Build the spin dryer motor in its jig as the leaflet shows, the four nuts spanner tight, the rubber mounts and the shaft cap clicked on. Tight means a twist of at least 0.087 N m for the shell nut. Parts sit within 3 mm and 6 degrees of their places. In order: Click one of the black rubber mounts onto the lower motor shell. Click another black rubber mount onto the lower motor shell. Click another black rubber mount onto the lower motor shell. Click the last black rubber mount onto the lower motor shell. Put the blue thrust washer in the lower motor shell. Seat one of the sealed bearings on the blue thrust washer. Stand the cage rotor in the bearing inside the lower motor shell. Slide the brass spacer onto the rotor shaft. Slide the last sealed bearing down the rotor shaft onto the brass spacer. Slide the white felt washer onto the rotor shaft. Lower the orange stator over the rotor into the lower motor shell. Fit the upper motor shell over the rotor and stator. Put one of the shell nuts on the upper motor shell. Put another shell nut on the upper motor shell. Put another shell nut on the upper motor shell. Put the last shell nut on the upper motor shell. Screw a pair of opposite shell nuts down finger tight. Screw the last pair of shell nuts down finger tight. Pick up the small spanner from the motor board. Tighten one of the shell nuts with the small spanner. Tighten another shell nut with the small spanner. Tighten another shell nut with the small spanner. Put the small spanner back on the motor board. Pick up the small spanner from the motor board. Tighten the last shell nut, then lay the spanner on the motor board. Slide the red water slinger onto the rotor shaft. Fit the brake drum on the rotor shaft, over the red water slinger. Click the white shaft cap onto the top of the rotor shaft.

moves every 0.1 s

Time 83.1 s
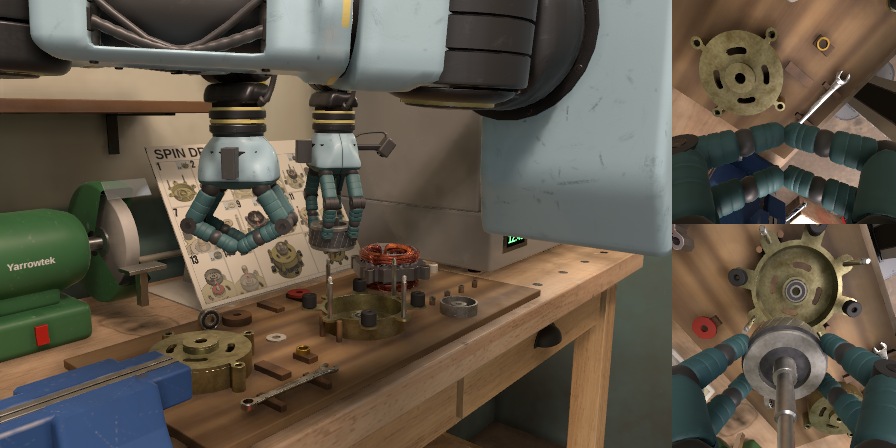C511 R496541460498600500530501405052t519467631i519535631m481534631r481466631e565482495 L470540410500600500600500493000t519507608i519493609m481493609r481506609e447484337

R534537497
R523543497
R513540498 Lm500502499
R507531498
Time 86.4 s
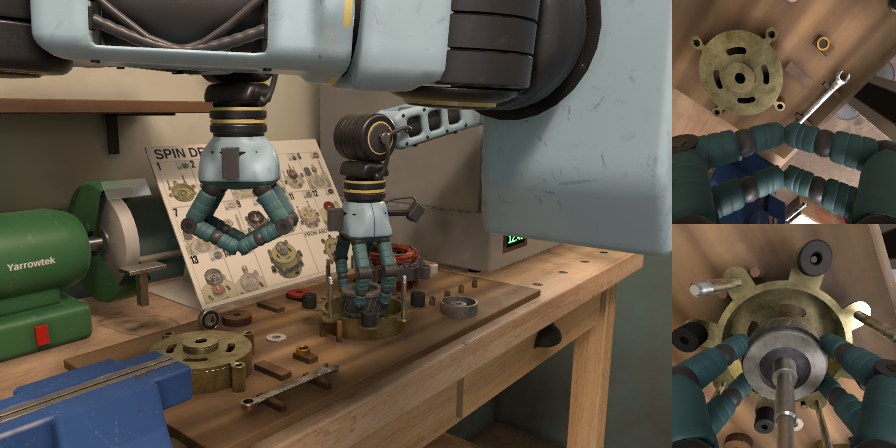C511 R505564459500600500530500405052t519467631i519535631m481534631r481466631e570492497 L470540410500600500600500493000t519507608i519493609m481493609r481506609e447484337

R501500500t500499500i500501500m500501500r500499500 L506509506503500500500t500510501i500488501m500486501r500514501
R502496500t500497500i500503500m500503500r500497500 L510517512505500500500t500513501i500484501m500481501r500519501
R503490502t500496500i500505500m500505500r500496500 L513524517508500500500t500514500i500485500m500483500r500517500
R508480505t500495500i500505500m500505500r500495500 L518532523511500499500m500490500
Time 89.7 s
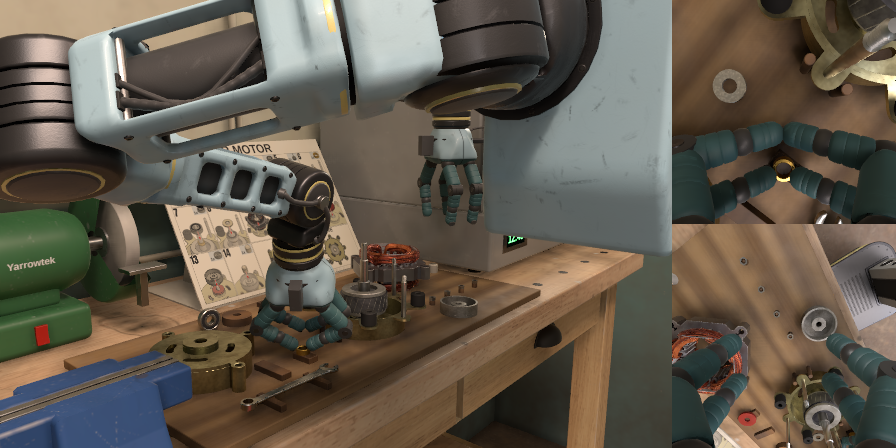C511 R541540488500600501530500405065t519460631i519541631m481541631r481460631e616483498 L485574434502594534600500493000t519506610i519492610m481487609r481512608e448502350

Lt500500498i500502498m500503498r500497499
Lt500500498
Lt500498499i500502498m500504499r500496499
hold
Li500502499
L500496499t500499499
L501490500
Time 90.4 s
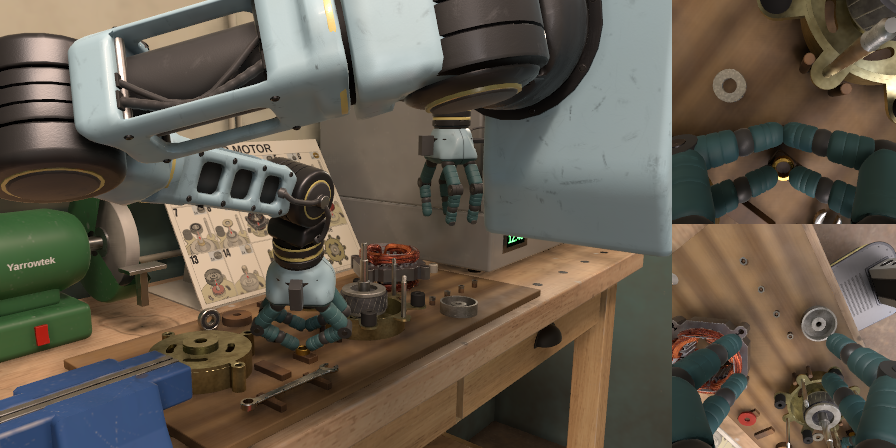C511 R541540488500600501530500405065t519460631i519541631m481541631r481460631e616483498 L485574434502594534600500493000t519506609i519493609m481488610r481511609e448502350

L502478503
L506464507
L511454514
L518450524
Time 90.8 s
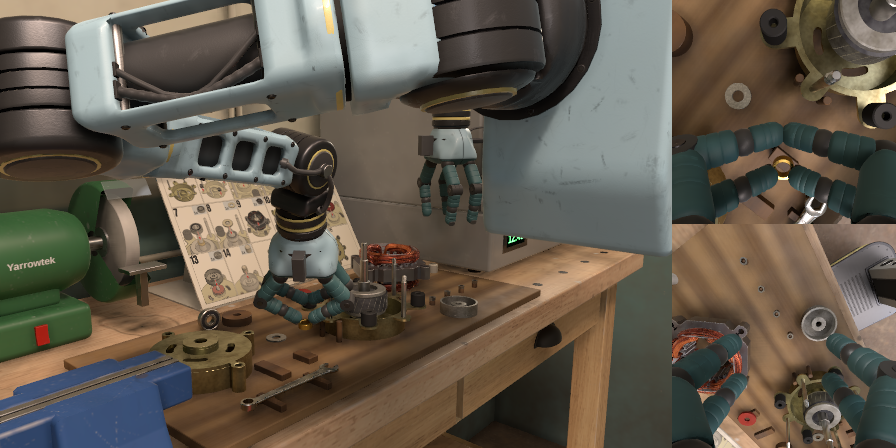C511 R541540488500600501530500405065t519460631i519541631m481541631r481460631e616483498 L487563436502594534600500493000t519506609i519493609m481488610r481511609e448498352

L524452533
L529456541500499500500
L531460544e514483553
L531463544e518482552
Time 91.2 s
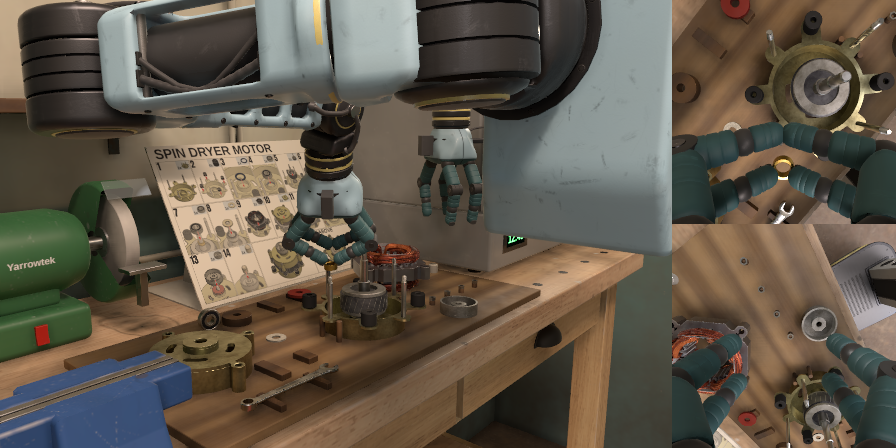C511 R541540488500600501530500405065t519460631i519541631m481541631r481460631e616483498 L496548449502594534600500493000t519506609i519493609m481488610r481511609e450493368

L529469540
L525479533
L518493524
L511507515
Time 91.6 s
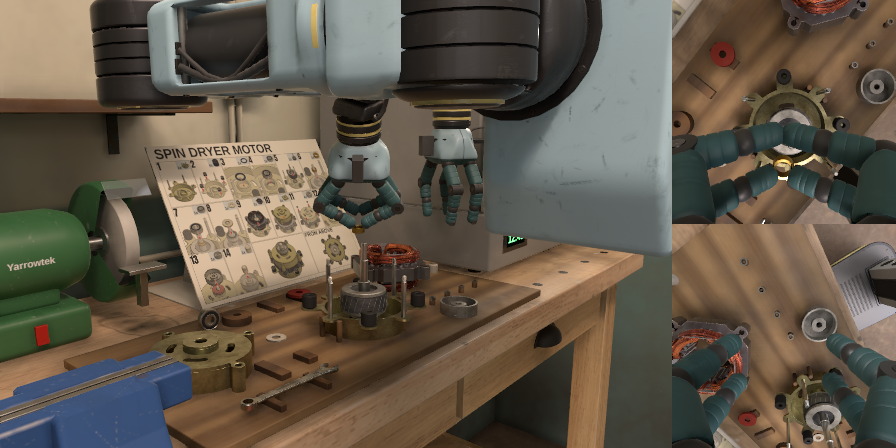C511 R541540488500600501530500405065t519460631i519541631m481541631r481460631e616483498 L504540462502594533600500493000t519506609i519493609m481488610r481511609e457488383

L505513507
L502510502
hold
hold
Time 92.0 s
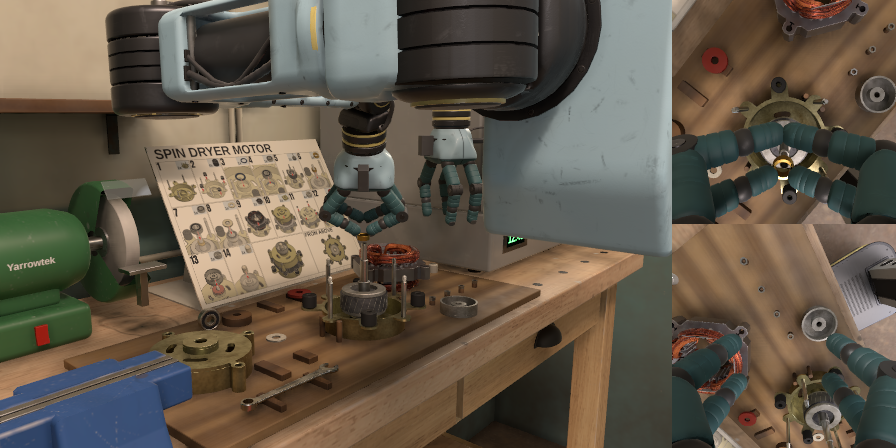C511 R541540488500600501530500405065t519460631i519541631m481541631r481460631e616483498 L506543464502594534600500494000t519506609i519493609m481488610r481511609e458490385

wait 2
Li500501498
L499500498
hold
Li500502499
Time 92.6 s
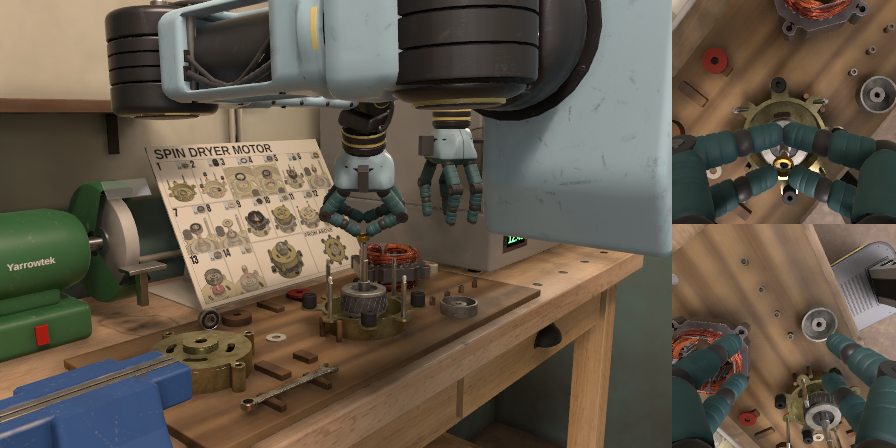C511 R541540488500600501530500405065t519460631i519541631m481541631r481460631e616483498 L506544464502594534600500493000t519506608i519492608m481488610r481511609e458490384

hold
L500499498
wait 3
L502500498
L503501498
L502503498
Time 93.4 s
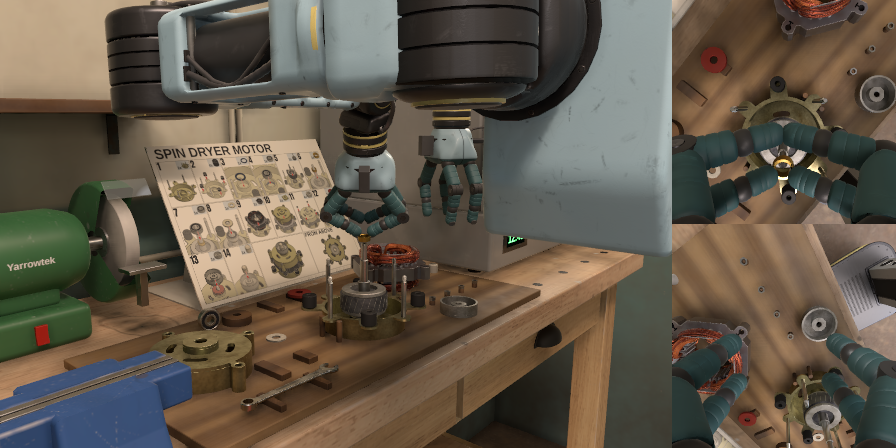C511 R541540488500600501530500405065t519460631i519541631m481541631r481460631e616483498 L506544464502594534600500494000t519506608i519493609m481488610r481511609e458490385

L501505498
L500506498
L500507499
L500507499
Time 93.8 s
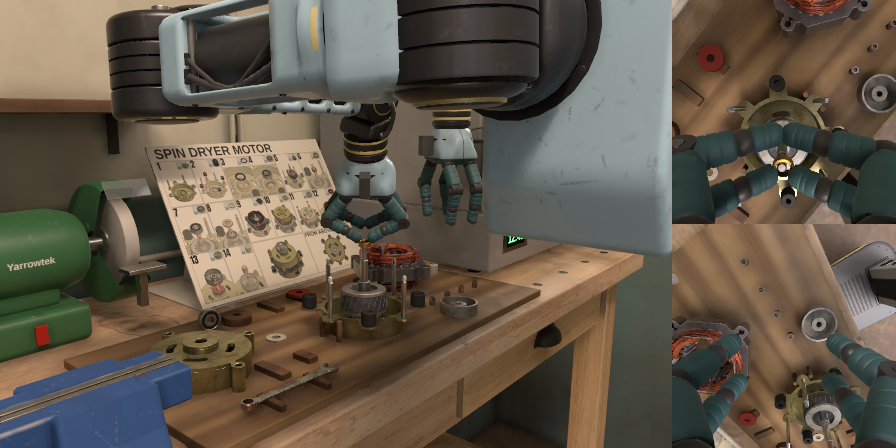C511 R541540488500600501530500405065t519460631i519541631m481541631r481460631e616483498 L506546464502594534600500494000t519506608i519493609m481488610r481511609e458491385

L500507499
L500506498
L500506498
L500506498
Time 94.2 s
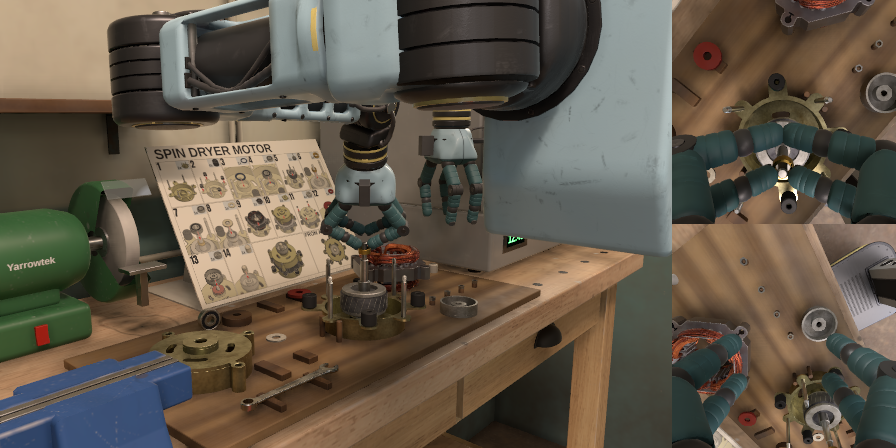C511 R541540488500600501530500405065t519460631i519541631m481541631r481460631e616483498 L506549464502594534600500493000t519506608i519493609m481488610r481511609e458492385

L501506498
L501506499
L501507499
L500507499
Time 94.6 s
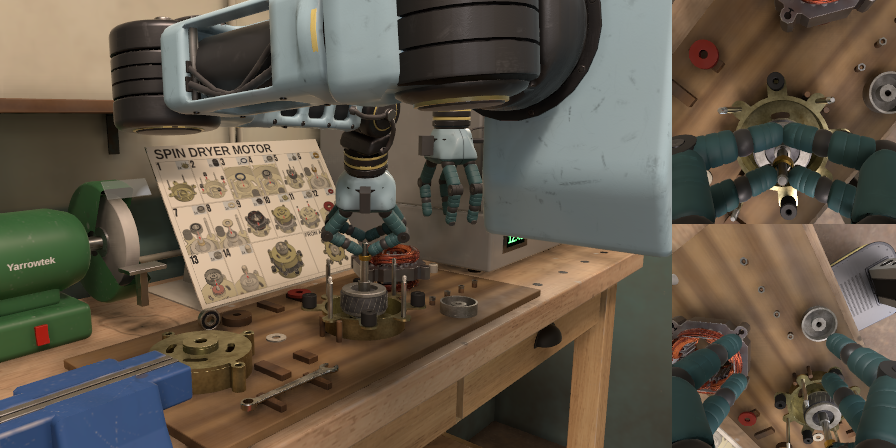C511 R541540488500600501530500405065t519460631i519541631m481541631r481460631e616483498 L506551464502594534600500493000t519506608i519493609m481488610r481511609e459493385

L500507498
L500506498
L500506498
L500506499
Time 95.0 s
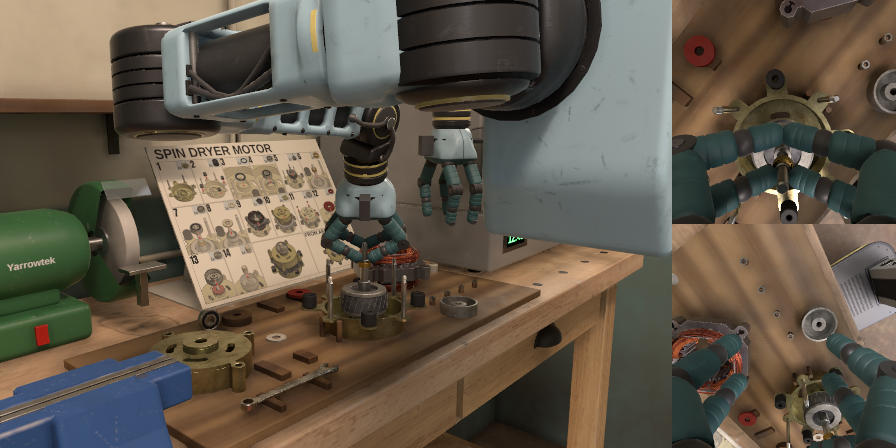C511 R541540488500600501530500405065t519460631i519541631m481541631r481460631e616483498 L506553464502594534600500493000t519506608i519493609m481488610r481511609e459495385

L500507499
L500507498
L500507498
L500507498
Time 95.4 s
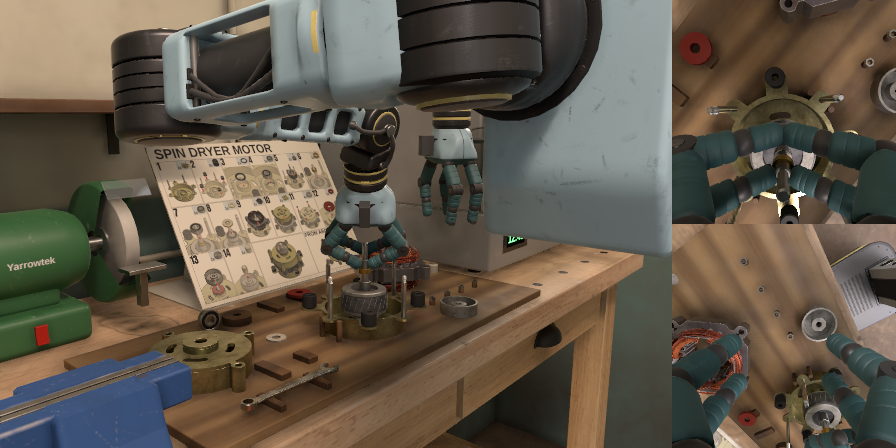C511 R541540488500600501530500405065t519460631i519541631m481541631r481460631e616483498 L506556464502594534600500493000t519506608i519493609m481488610r481511609e459496385

L500507499
L500507499
L500507499
L501507499501500499500
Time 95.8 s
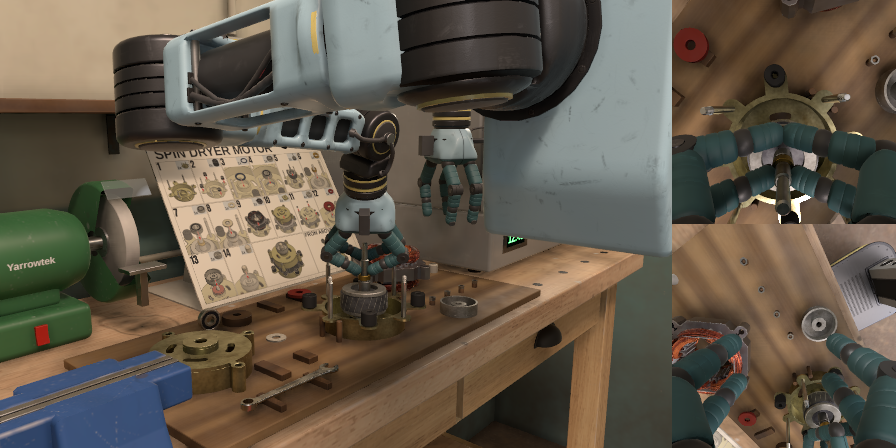C511 R541540488500600501530500405065t519460631i519541631m481541631r481460631e616483498 L506558464502594534600500493000t519506608i519493609m481488610r481511609e459497385

L501506499
hold
L500499499500500500500
L500499499
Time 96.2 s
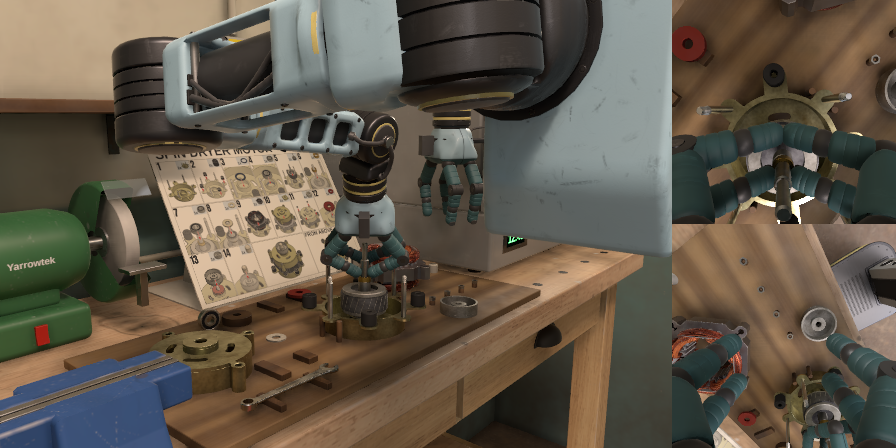C511 R541540488500600501530500405065t519460631i519541631m481541631r481460631e616483498 L506559464503594534600500493000t519506608i519493609m481488609r481511609e459497384

hold
hold
Lt500500499
hold
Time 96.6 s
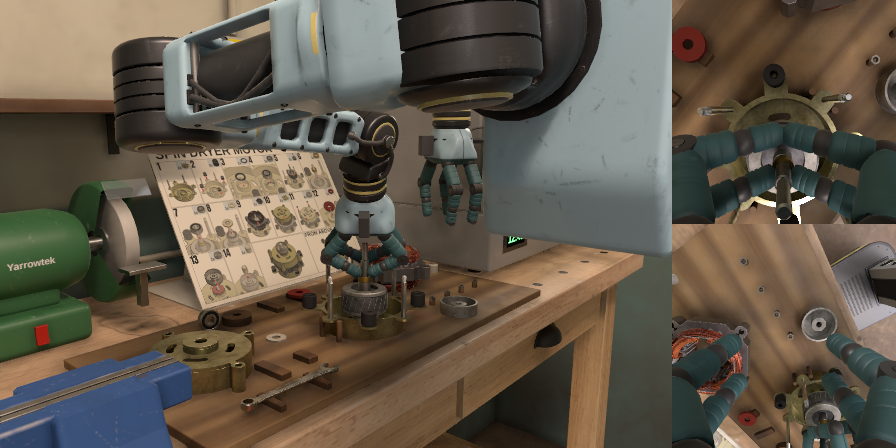C511 R541540488500600501530500405065t519460631i519541631m481541631r481460631e616483498 L506559464503594534600500493000t519506608i519493608m481488610r481511609e459497384

Rt500505500i500495500m500495500r500505500 Li500501499m500503498r500497498
R500499499 L500498499t500504501i500497500m500501499r500500499
R498499498500501501500t500505500i500495500m500495500r500505500 L500496498t500508501i500492500m500497499r500504499
R491500496499503501500t500505500i500495500m500495500r500505500 L500489497500500501500t500509501i500491501m500496500r500505500
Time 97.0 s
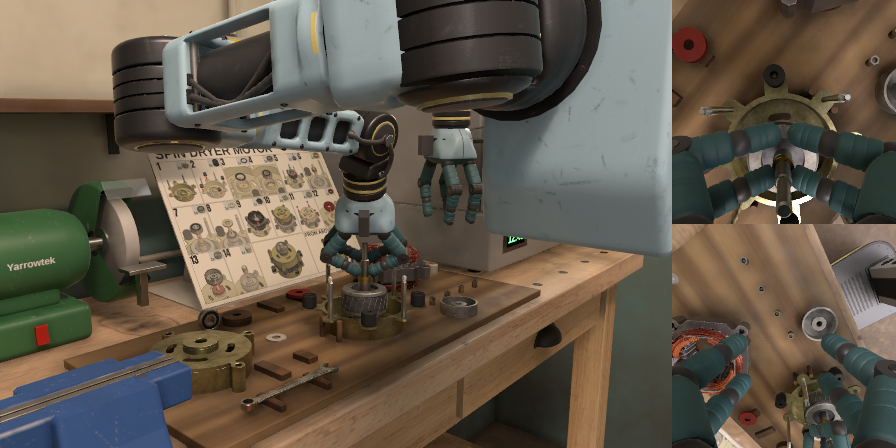C511 R540540488500600500529500404055t519465631i519536631m481536631r481464631e616483498 L506558464503594534600500493007t519511609i519489608m481487609r481513609e459497384

R480502493499505502500t500505500i500495500m500495500r500505500 L498482493t500507500m500496500r500505500
R466505489499509503500t500505500i500495500m500495500r500505500 L492473485498500501500m500497500
R453507486499512505500t500505500i500495500m500495500r500505500 L485470473496500500500m500499500
R442508483500516506500t500505500i500495500m500495500r500505500 L477473460494500500500
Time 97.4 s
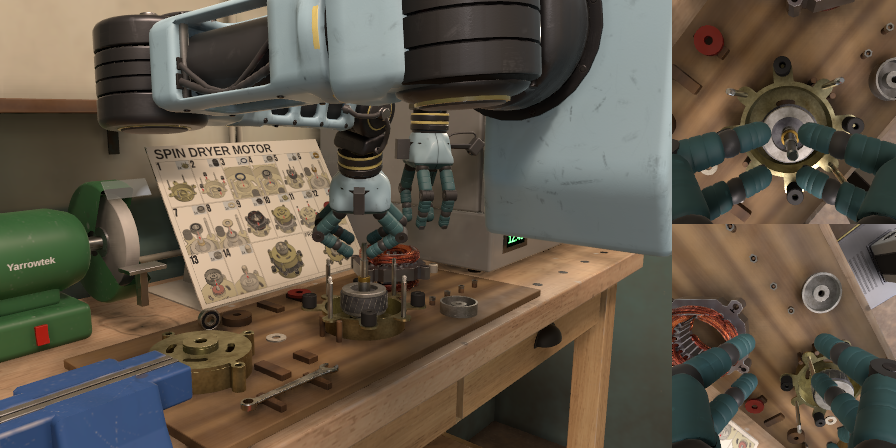C511 R528542485497600499519500402044t519471631i519531631m481531631r481470631e607483501 L503549458502595532600500493017t519517609i519484609m481483609r481517609e456493381

R436508481500517507500t500505500i500495500m500495500r500505500 L472481448493500500500
R433508480500518508500t500505500i500495500m500495500r500505500 L469487442492500501500
R433508480500518508500t500505500i500495500m500495500r500505500e442500496 L468491439491500501500
R434509480500518508500t500505500i500495500m500495500r500505500 L467492438490500501500
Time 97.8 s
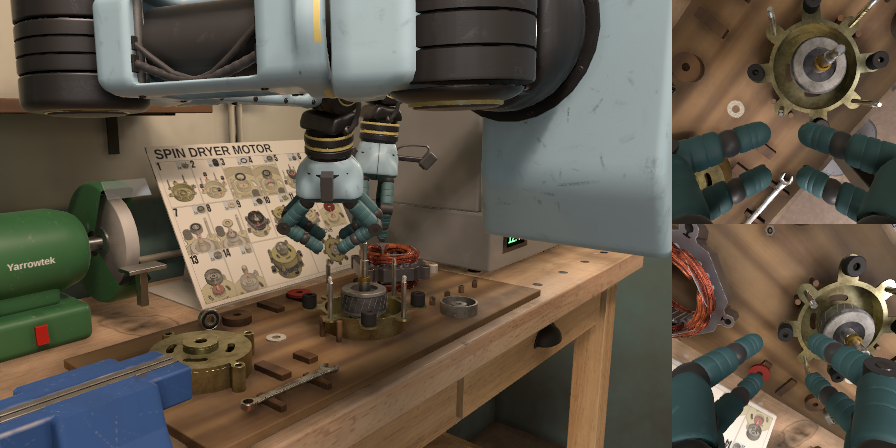C511 R505545479490599500498500400032t519477631i519525631m481525631r481475631e587484501 L493545439501597524600501493017t519517609i519484609m481483609r481517609e449489365

R434510481501518508500t500505500i500495500m500495500r500505500 L467492438489500500500
R434512481502518508500t500505500i500495500m500495500r500505500 L467492439489500500500
R434515480502518509500t500504500i500495500m500495500r500505500 L467493439490500500500
R436518481502518509500t500504500i500495500m500495500r500505500 L467493439490500501500e503492441
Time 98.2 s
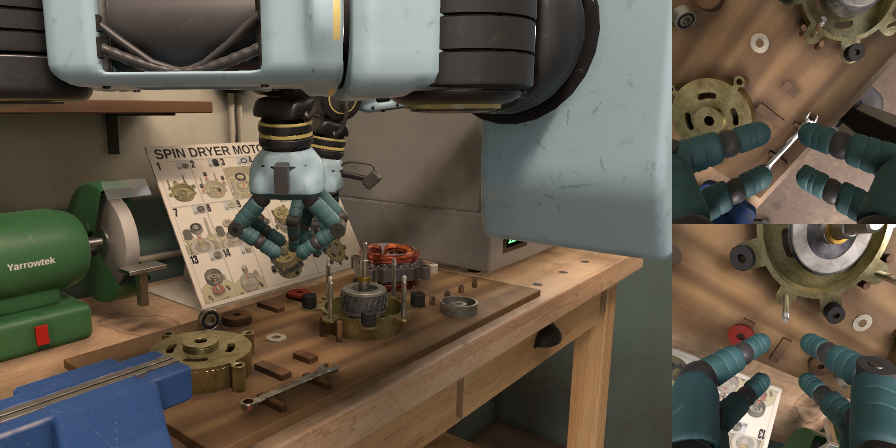C511 R482550472482598505477500403021t519482631i519520631m481520631r481481631e566485496 L481542418501599514600500493017t519517609i519484609m481483609r481517609e446488344

R436519481502518508500t500504500i500495500m500495500r500505500 L468493439490500501500
R437521482503518508500t500504500i500495500m500495500r500505500 L470493441490500501500
R438521482503518508500t500504500i500495500m500495500r500505500 L473494447491499501500
R440520482503517508500t500504500i500495500m500495500r500505500 L478495457492500501500
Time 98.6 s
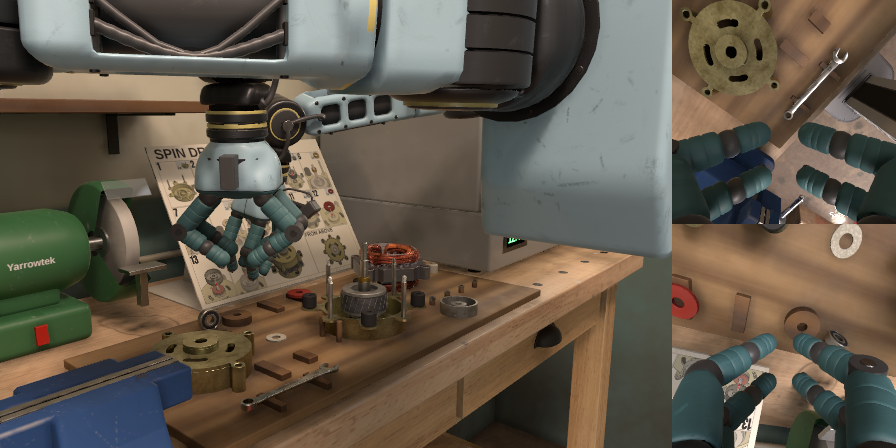C511 R460557466477597511457500410010t519487631i519514631m481514631r481486631e548490483 L470540398500600505600500494017t519517609i519484609m481483609r481517609e450486324

R445518484503515507500t500504500i500495500m500495500r500505500 L485497469494500500500
R455514487503512506500t500505500i500495500m500495500r500505500 L492498483
R469510491503509505500t500505500i500495500m500495500r500505500
R484505496t500505500i500495500m500495500r500505500
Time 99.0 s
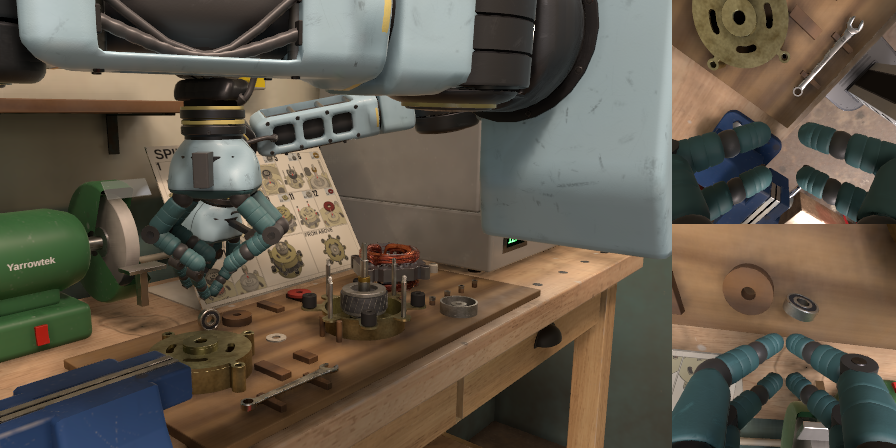C511 R445562462474595517445500417000t519493631i519509631m481508631r481492631e535495466 L467540392500600501600500493017t519517609i519484609m481483609r481517609e453486317

R494501499i500495500m500495500r500505500 L502499500
Rt500502499i500496499m500496499r500504499
Rt500506497i500490496m500490496r500510496
Rt500504498i500494497m500494497r500506497
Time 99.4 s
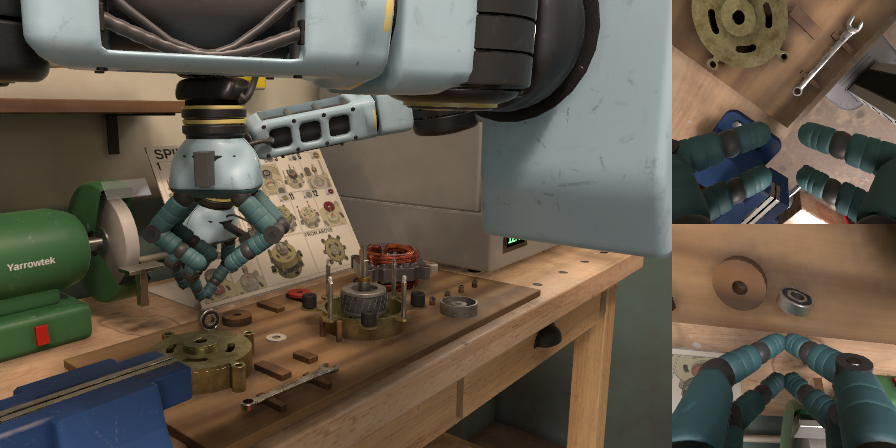C511 R444562462473595518444500417000t519495631i519507631m481506631r481494631e534496463 L467539392500600500600500493017t519517609i519484609m481483609r481517609e453486317

hold
hold
R503500501 L502500501
Ri500495498m500495498r500505498
hold
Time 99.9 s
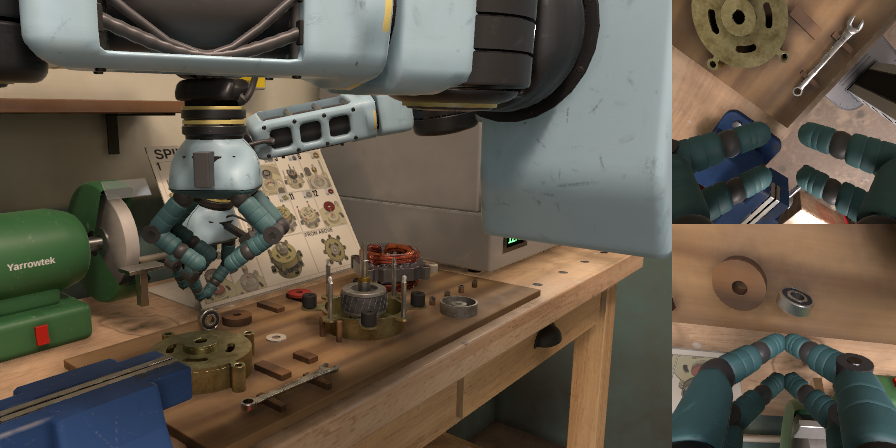C511 R444562462473594519444500417000t519494631i519507631m481506631r481494631e534496464 L467540392500600500600500493017t519517609i519484609m481483609r481517609e453486317

L502499501
Rt500503499i500496498m500496498
Rr500504498
hold
R502503500
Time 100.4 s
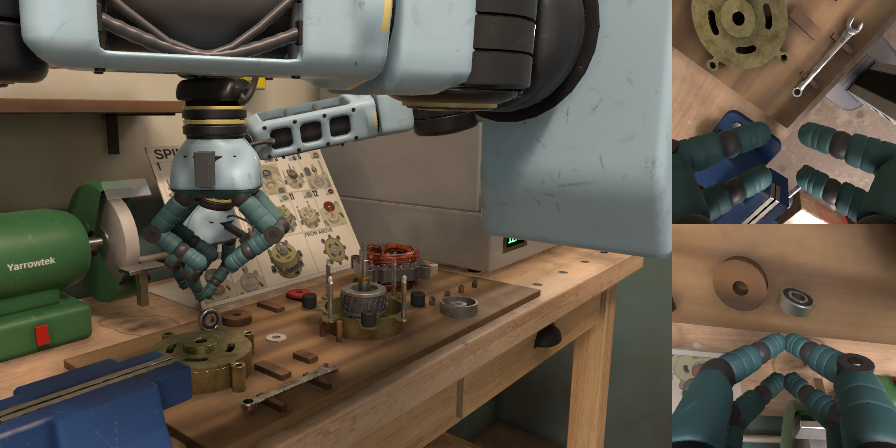C511 R444563462473595518444500417000t519495631i519507631m481507631r481494631e534496464 L467540392500600500600500493017t519517609i519484609m481483609r481517609e453486317

R502507500t500502499
R502511500
R503512500r500504498
R504509498
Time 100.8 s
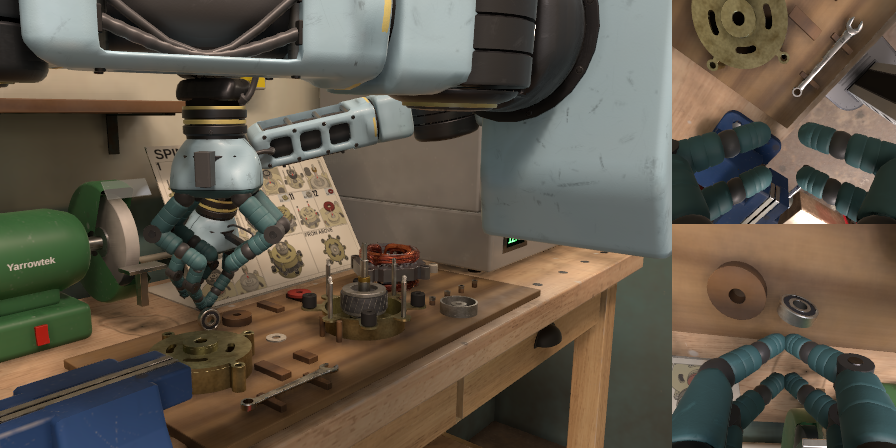C511 R444566462473595518444500417000t519494631i519507631m481506631r481494631e534498463 L467540392500600500600500493017t519517609i519484609m481483609r481517609e453486317

R505506496
R506502494i500496498
R506501494
R507499493
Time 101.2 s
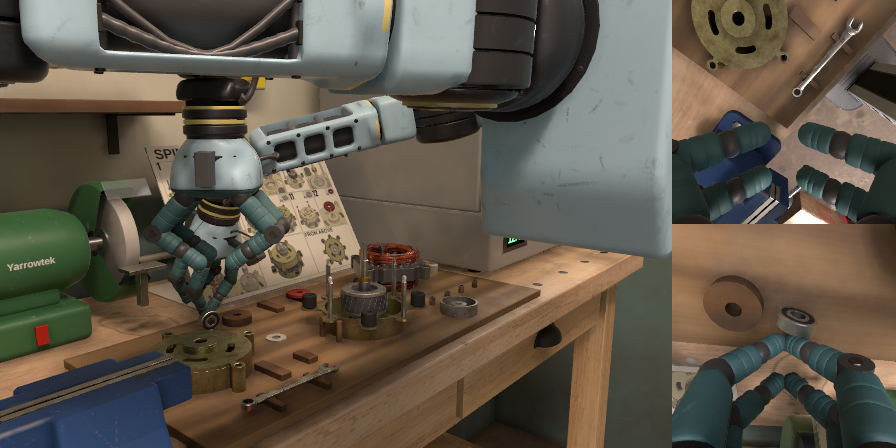C511 R446568460473594519444500417000t519494631i519507631m481506631r481494631e534498464 L467539392500600500600500493017t519517609i519484609m481483609r481517609e453486317

R507499493
R507499493m500497498
R507498493
R507497494
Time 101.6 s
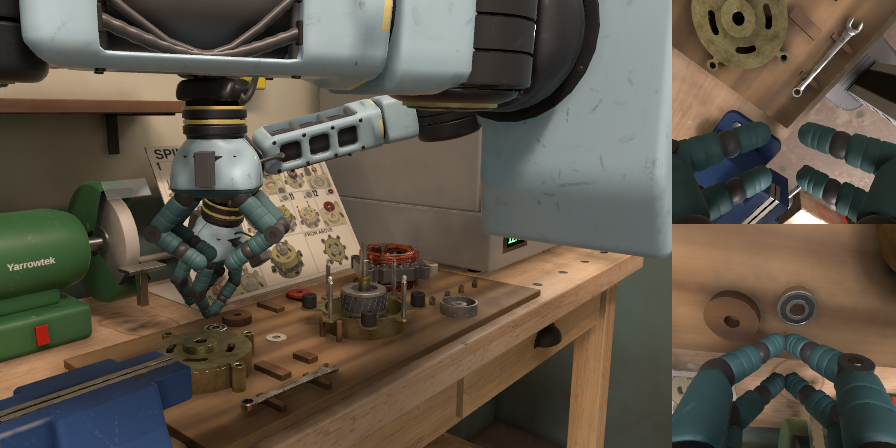C511 R447567458473594519444500417000t519494631i519507631m481507631r481494631e535498465 L467540392500600500600500493017t519517609i519484609m481483609r481517609e453486317

R506495494
R505494494r500503498
R505494495
Rt500502499
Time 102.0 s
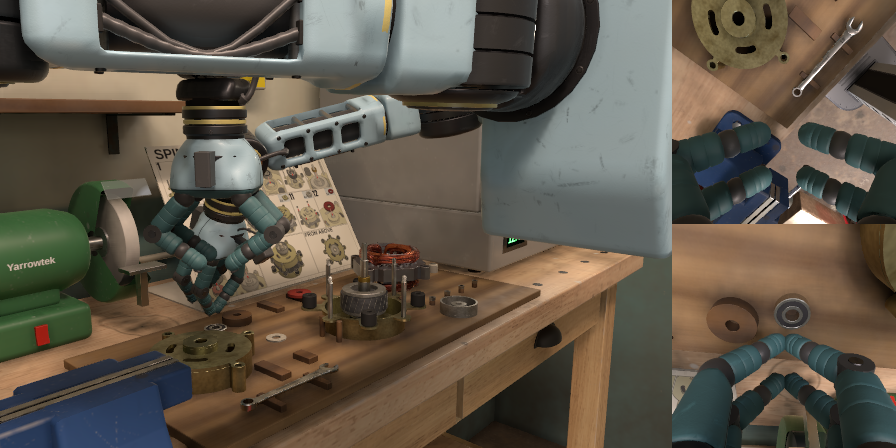C511 R449566456473594519444500417000t519494631i519507631m481507630r481494630e536497467 L467540392500600500600500493017t519517609i519484609m481483609r481517609e453486317

hold
Ri500497498
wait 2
R502500497t500500499i500497499m500497499r500503499
R503501494t500495500i500503500m500503500r500497500
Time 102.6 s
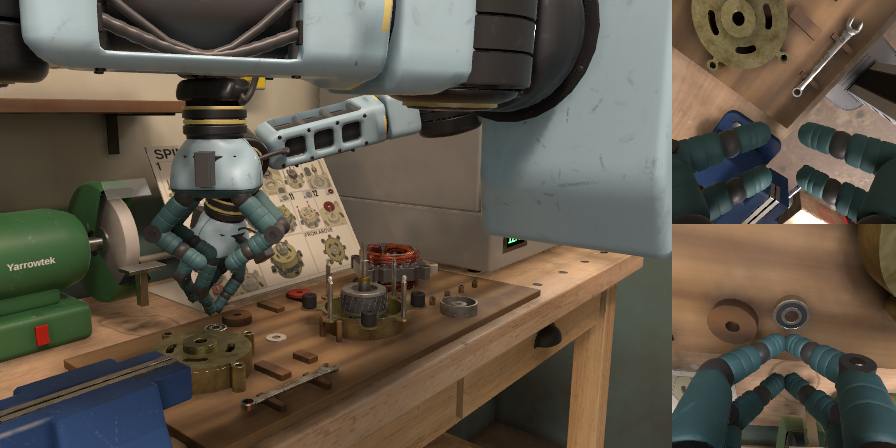C511 R449566455473595518444500417000t519494630i519508630m481507630r481493630e536496467 L467540393500600500600500493017t519517609i519484609m481483609r481517609e453486317

R503503492t500488501i500510501m500511501r500489501
R503505493t500486501i500513501m500514501r500486501
R503506495
R502507498m500506500r500494500
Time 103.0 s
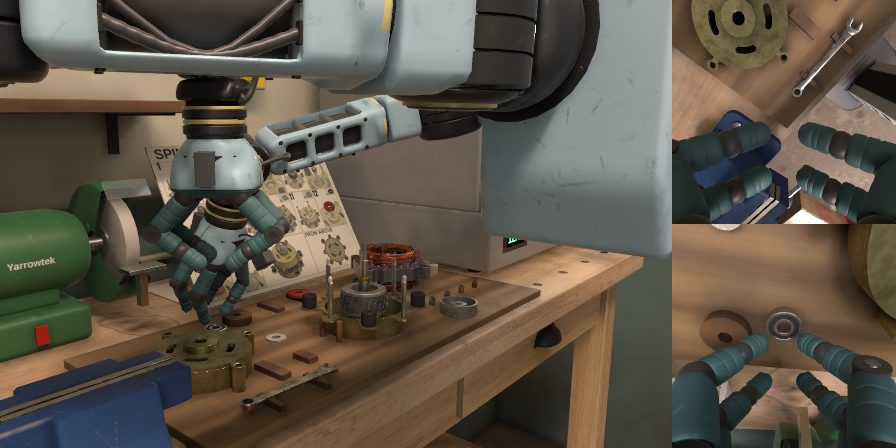C511 R450568453473595519444500417023t519480631i519519631m481519631r481481631e535497466 L467540392500600500600500493017t519517609i519484609m481483609r481517609e453486317

R502507499t500499500i500502500
R501507500
hold
R502502500t500501500m500499500
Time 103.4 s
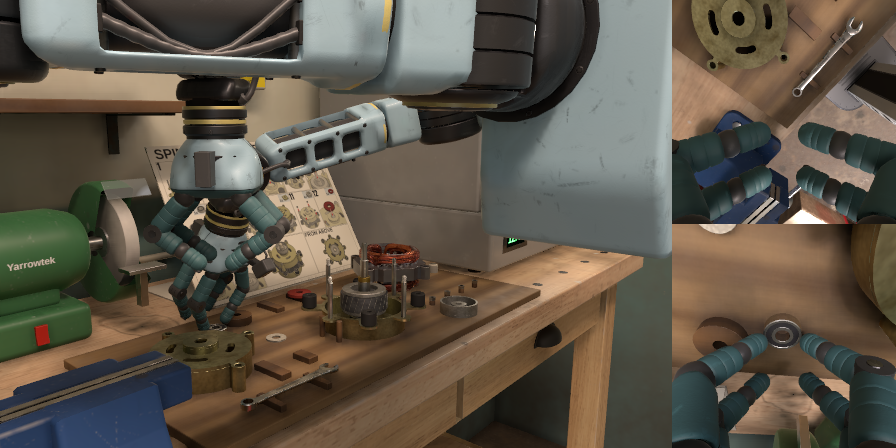C511 R449570453473595518444500417024t519480631i519520631m481520631r481480631e535499466 L467540393500600500600500493017t519517609i519484609m481483609r481517609e453486317

Ri500499500r500501500
hold
hold
Rt500505500i500494500m500495500r500505500
R501498500
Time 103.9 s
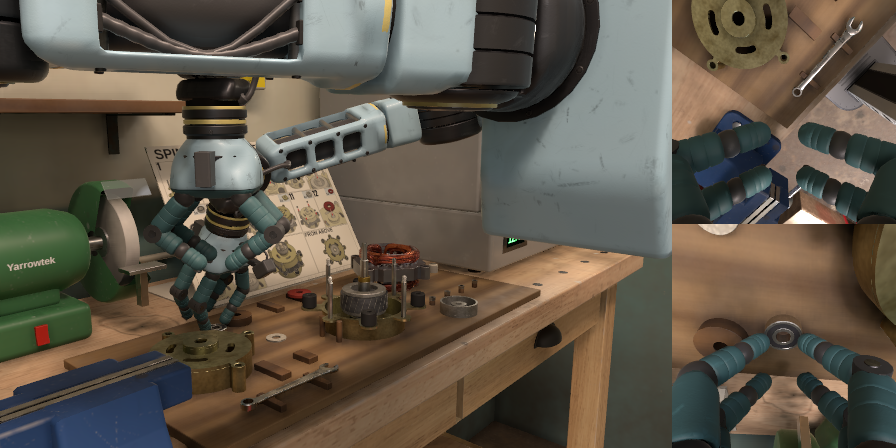C511 R450570453473595518444500417018t519483631i519517631m481518631r481482631e535499466 L467540392500600500600500493017t519517609i519484609m481483609r481517609e453486317

R501499500t500506500i500494500m500495500r500505500
Rt500506500i500494500m500495500r500505500
Rt500501500i500499500m500495500r500505500
R502501500m500495500r500505500
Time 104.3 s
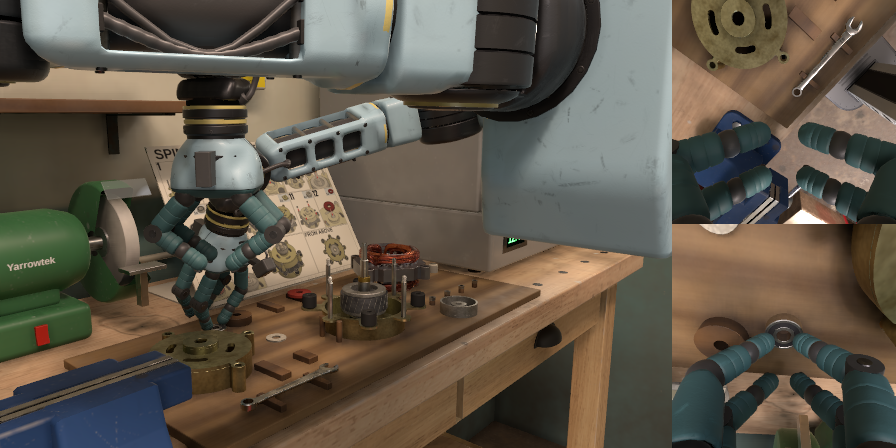C511 R450570453473595518444500417013t519485632i519515632m481512631r481488631e535499466 L467539392500600500600500493017t519517609i519484609m481483609r481517609e453486317

Rm500495500r500505500
Rm500495500r500505500
Rm500495500r500505500
Rt500503499i500496499m500498499r500502499
Rt500507498i500491497m500494497r500506497
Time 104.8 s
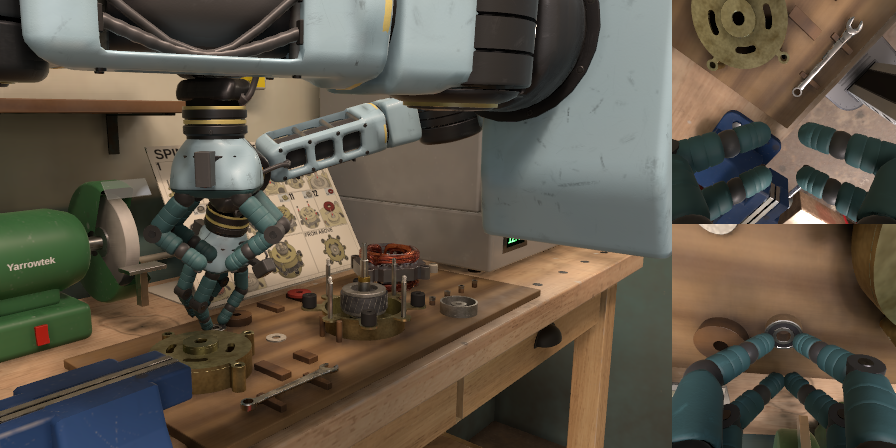C511 R450570453473595518444500417013t519485632i519515632m481506631r481494631e535499466 L467540392500600500600500493017t519517609i519484609m481483609r481517609e453486317

Rt500510496i500486494m500490494r500510494
Ri500484494m500489494r500511494
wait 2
R503494500
R505486501
R513474502500498500500i500486494m500492496r500508496
R522465503500496500500t500506498i500490496m500496498r500504498
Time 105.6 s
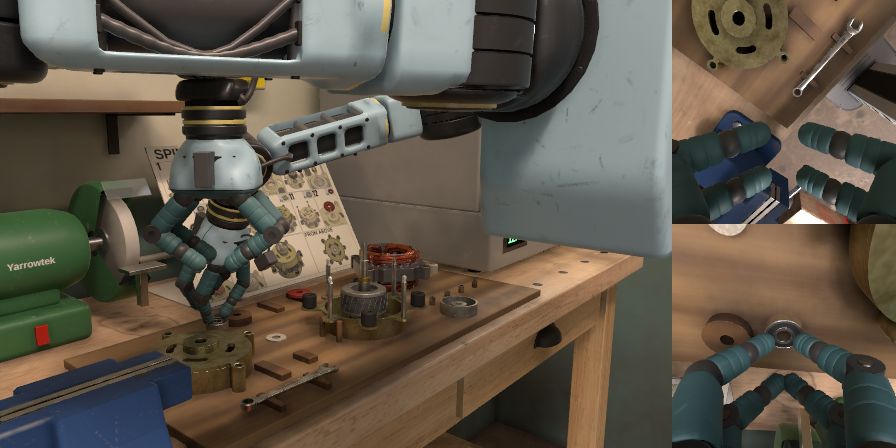C511 R451566453473594518444500417013t519485631i519515632m481506630r481494630e536496468 L467540392500600500600500493017t519517609i519484609m481483609r481517609e453486317

R537461505500493500500i500491496
R548462506499490500500t500507498i500490496m500495498r500505498
R555464508499489499500i500488495m500493497r500507497e541474544 Le500501501
R557465508499488499500t500508497i500487495m500492496r500508496
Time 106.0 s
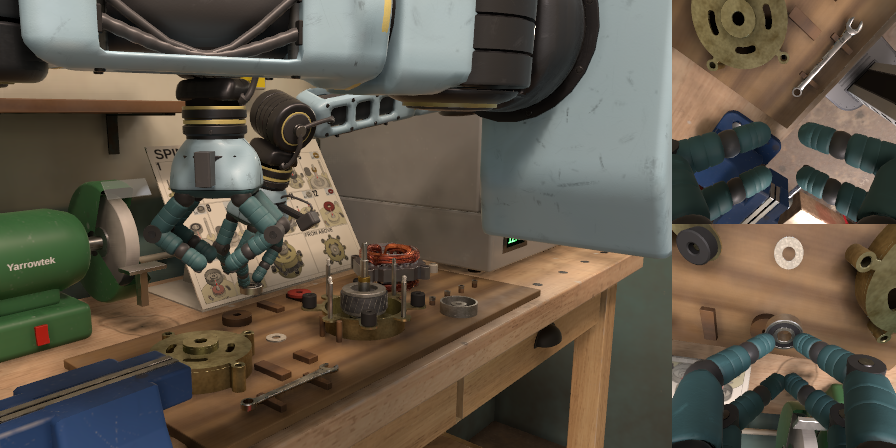C511 R465553455470594515453499412013t519485631i519515632m481506630r481494630e547488483 L467539393500600500600500493017t519517609i519484609m481483609r481517609e453486317

R558465508500488499500t500509496i500485494m500491495r500509495
R558465507500488499500t500510496i500484494m500489495r500510495
R558466507500488498500
R556468507500489498500
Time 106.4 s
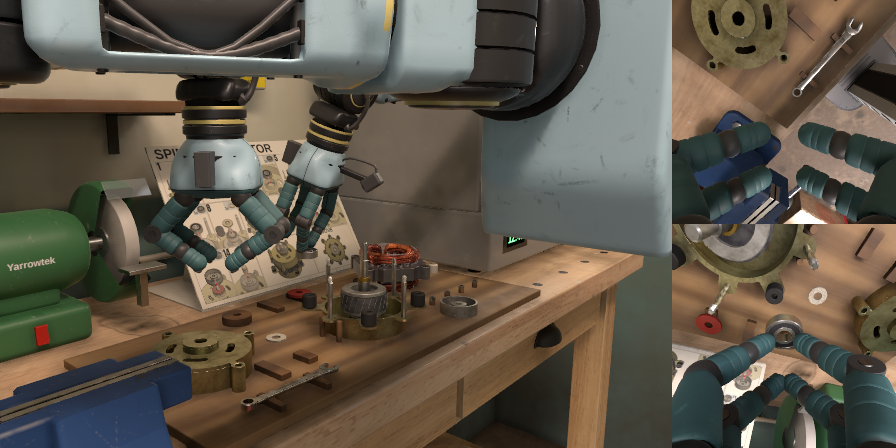C511 R484541457468594511466499406013t519486631i519515632m481506630r481494630e564481494 L467540392500600500600500494017t519517609i519484609m481483609r481517609e453486317

R550475506500490498500
R542483505500491499500
R531497504500494499500
R522508503500496499500
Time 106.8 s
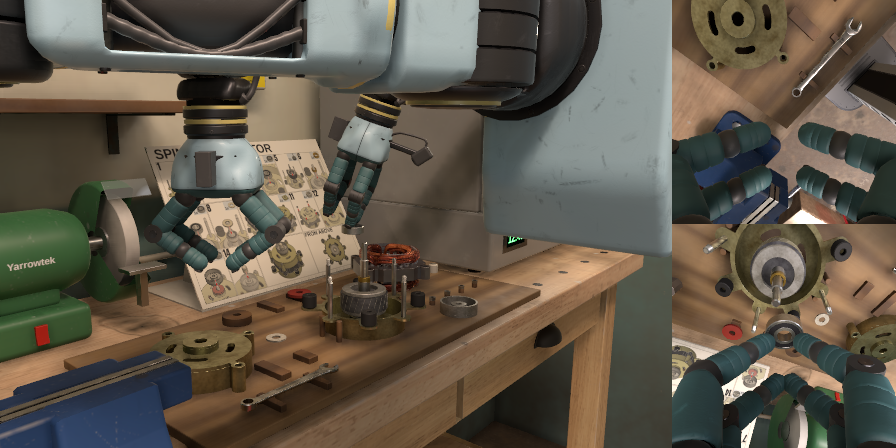C511 R499535459467594508476500403013t519486631i519515632m481506630r481494630e579479500 L468539393500600500600500493017t519517609i519484609m481483609r481517609e453486317

R512510501
Rt500507497i500488495m500494497r500506497
Rt500505498i500492497m500497499r500503499
hold
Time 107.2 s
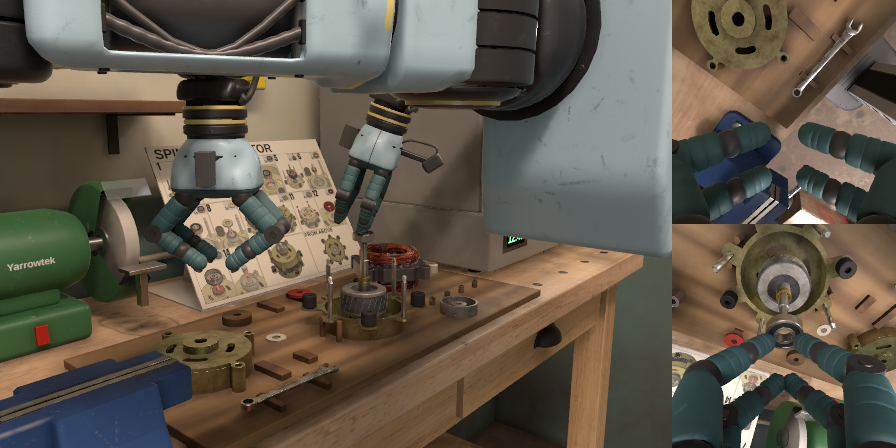C511 R502537460468594507478500402013t519486631i519515632m481506630r481494630e581480500 L467539393500600500600500493017t519517609i519484609m481483609r481517609e453486317

hold
R502500500
R502500501
R502501501
R502503500
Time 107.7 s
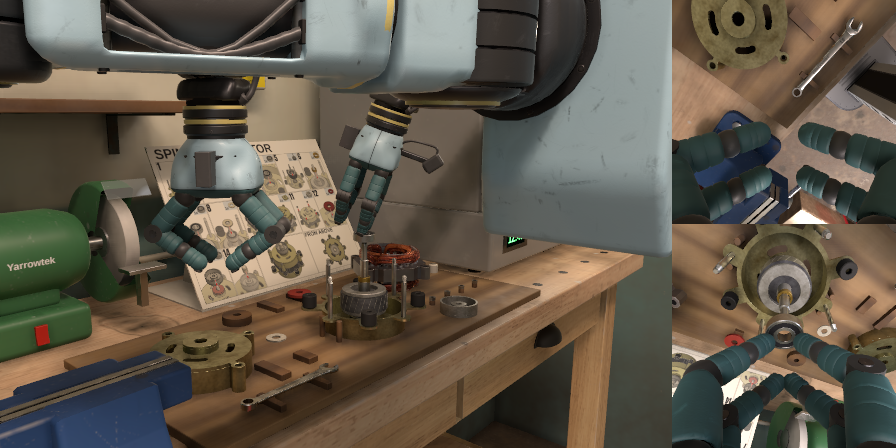C511 R502538460468595507478500402013t519486631i519515632m481506630r481493630e581480500 L467539393500600500600500493017t519517609i519484609m481483609r481517609e453486317

R502505500
R501506499
R501506500
R501506500
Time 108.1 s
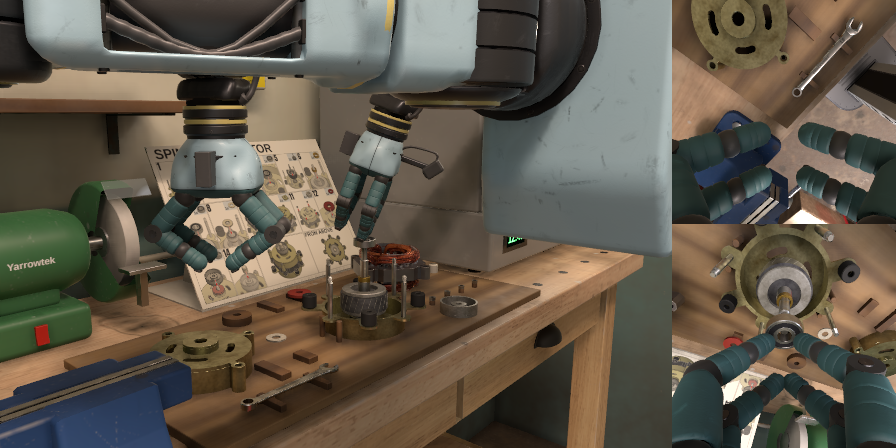C511 R502540460468595507478500402013t519486631i519515632m481506630r481493630e581481500 L467539393500600500600500493017t519517609i519484609m481483609r481517609e453486317

R501506500
R501506499
R502506499
R502506499
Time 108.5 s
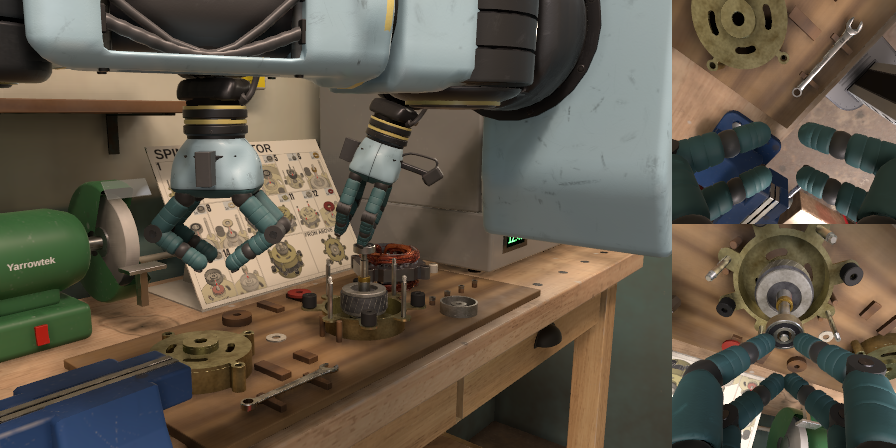C511 R502542460468595507478500402013t519486631i519515632m481506630r481493630e581482500 L467539393500600500600500493017t519517609i519484609m481483609r481517609e453486317

R502506500
R501506500
R501506500e499501500
R501506499e499500500
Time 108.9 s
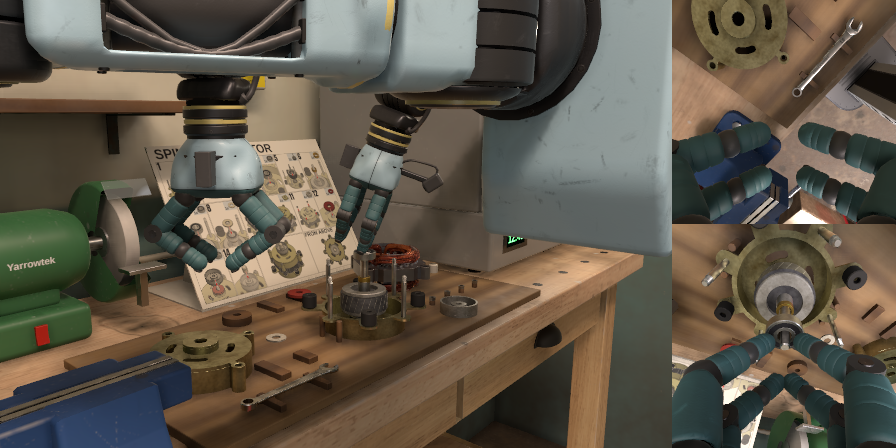C511 R502545460468595507478500402013t519486631i519515632m481506630r481493630e581483500 L467539393500600500600500493017t519517609i519484609m481483609r481517609e453486317

R501506499e499500500
R501506500
R501506500
R501506500
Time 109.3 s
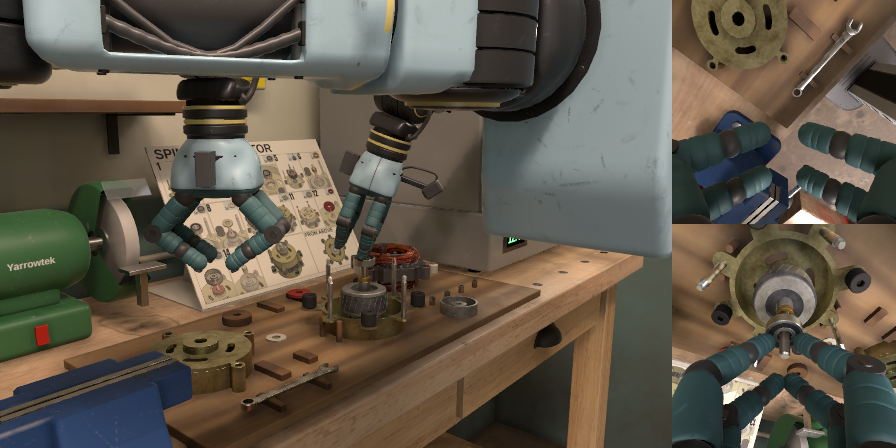C511 R502547460468595507478500402013t519486631i519515632m481506630r481493630e581483500 L467539393500600500600500493017t519517609i519484609m481483609r481517609e453486317

R501506499
R501506499
R501506500
R501506500
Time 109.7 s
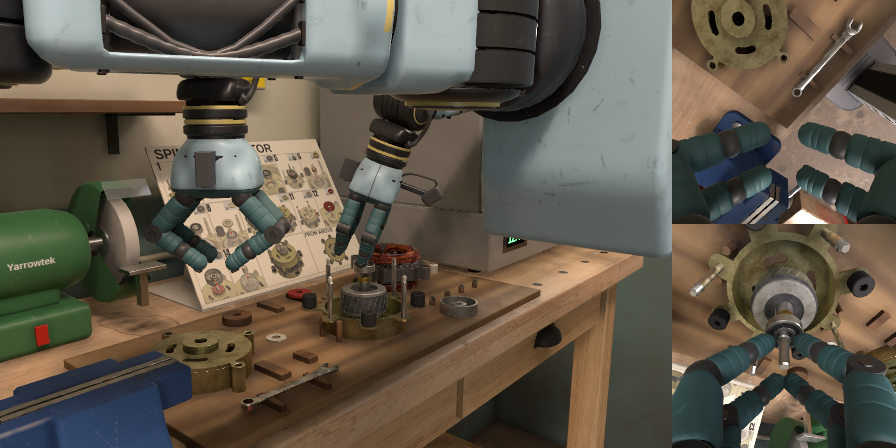C511 R502549460468595507478500402013t519486631i519515632m481506630r481493630e580484500 L467539393500600500600500493017t519517609i519484609m481483609r481517609e453486317

R502506500
R502506499
R501505500
R501503500
